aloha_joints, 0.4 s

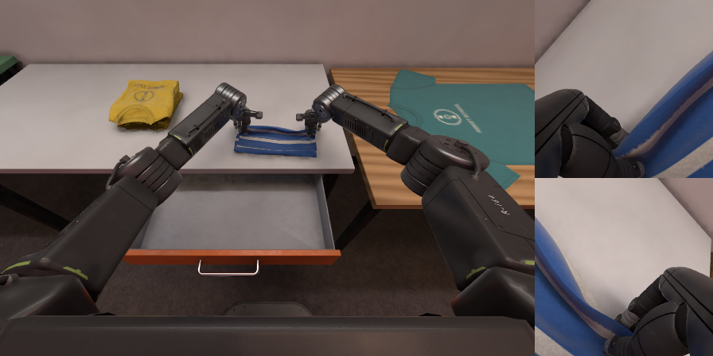R joints 72 23 -80 57 55 -54 36, 693 -146 836, -6 -1 -100, 99 9 -6, 0, tips 13 30 105, 17 41 105, 4 41 106, -11 38 102, -23 40 92. L joints 63 8 -55 47 36 -61 27, 703 78 836, -6 1 -100, -99 11 6, 1, tips 13 -29 105, 19 -43 106, 4 -42 106, -10 -38 102, -23 -40 92. Torso joints 690. Base. Head 0 54. Camera 127 0 1350, 58 0 -81, 0 -100 0
[1.108, 0.134, -0.962, 0.817, 0.620, -1.069, 0.473, 0.01, 0.013, -0.029, 0.105, 0.019, -0.043, 0.106, 0.004, -0.042, 0.106, -0.010, -0.038, 0.102, -0.023, -0.040, 0.092, 1.251, 0.400, -1.399, 1.001, 0.961, -0.948, 0.631, 0.00, 0.013, 0.030, 0.105, 0.017, 0.041, 0.105, 0.004, 0.041, 0.106, -0.011, 0.038, 0.102, -0.023, 0.040, 0.092, 0.690, 0.000, 0.000, 0.000, 0.002, 0.950]

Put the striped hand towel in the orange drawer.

[1.108, 0.159, -0.956, 0.883, 0.620, -1.113, 0.491, 0.00, 0.015, -0.055, 0.095, 0.016, -0.028, 0.099, 0.004, -0.036, 0.102, -0.010, -0.039, 0.102, -0.023, -0.040, 0.092, 1.266, 0.421, -1.392, 1.048, 0.960, -0.980, 0.646, 0.00, 0.016, 0.054, 0.094, 0.016, 0.028, 0.100, 0.004, 0.034, 0.102, -0.011, 0.038, 0.102, -0.023, 0.040, 0.092, 0.690, 0.000, 0.000, 0.000, 0.002, 0.949]
